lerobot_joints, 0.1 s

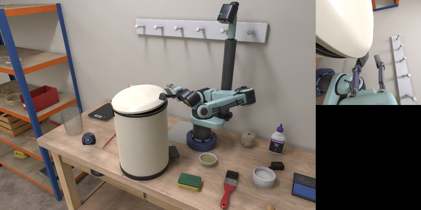R joints -64 69 -92 106 65 81 109, 214 -76 391, -60 -77 -21, -1 -26 97, 33. Camera 1059 380 806, -76 -47 -45, -51 86 -4
{"j1.pos": -63.7, "j2.pos": 69.1, "j3.pos": -91.6, "j4.pos": 105.5, "j5.pos": 65.5, "j6.pos": 80.6, "j7.pos": 109.1, "grip.pos": 36}

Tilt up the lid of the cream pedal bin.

{"j1.pos": -62.3, "j2.pos": 72.8, "j3.pos": -100.3, "j4.pos": 102.7, "j5.pos": 58.9, "j6.pos": 78.7, "j7.pos": 97.7, "grip.pos": 36}
